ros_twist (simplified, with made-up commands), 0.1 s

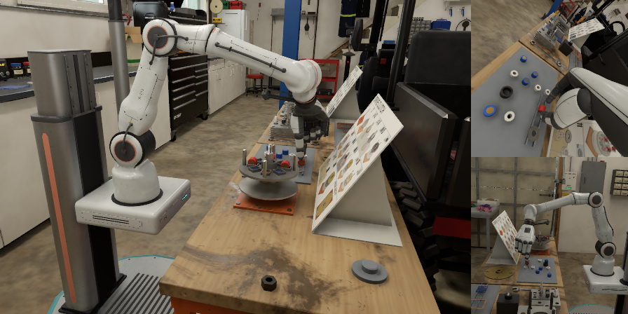R 592 174 53, 6 -3 -100, 11 99 -3, 12, tips 21 42 177, 22 90 178, 9 62 105, -15 57 93, -30 55 85. Base. Camera 647 -954 419, -23 91 -33, 97 25 1

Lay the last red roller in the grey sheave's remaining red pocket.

twist: {linear: {x: 0.000, y: 0.002, z: -0.005}, angular: {x: 0.19, y: 0.14, z: 0.26}}
gripper: {position: 0.012}
thumb: {thumb_x: 0.000, thumb_y: 0.000, thumb_z: 0.000}
index: {index_x: 0.000, index_y: 0.000, index_z: 0.000}
middle: {middle_x: 0.000, middle_y: 0.000, middle_z: 0.000}
ring: {ring_x: 0.000, ring_y: 0.000, ring_z: 0.000}
little: {little_x: 0.000, little_y: 0.000, little_z: 0.000}
cmd_vel: {linear: {x: 0.000, y: 0.000}, angular: {z: 0.00}}
